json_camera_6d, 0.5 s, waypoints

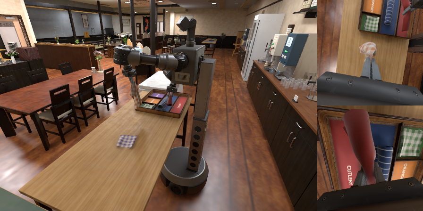R 122 -84 1708, -18 87 46, -98 -19 -1, 22. L -230 -205 1368, 13 72 68, 91 19 -37, 2. Base. Camera 841, 0 -89 -45
{"right": {"position": [0.122, -0.084, 1.708], "rotation": [-0.080, 0.457, -0.886, -0.981, -0.194, -0.012], "gripper": 0.022}, "left": {"position": [-0.230, -0.205, 1.368], "rotation": [0.399, -0.665, 0.632, 0.908, 0.190, -0.373], "gripper": 0.002}, "base": [0.000, 0.000, 0.000]}

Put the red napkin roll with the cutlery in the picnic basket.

{"right": {"position": [0.122, -0.084, 1.708], "rotation": [-0.080, 0.458, -0.885, -0.981, -0.194, -0.012], "gripper": 0.018}, "left": {"position": [-0.230, -0.205, 1.368], "rotation": [0.399, -0.665, 0.631, 0.908, 0.190, -0.374], "gripper": 0.000}, "base": [0.000, 0.000, -0.034]}
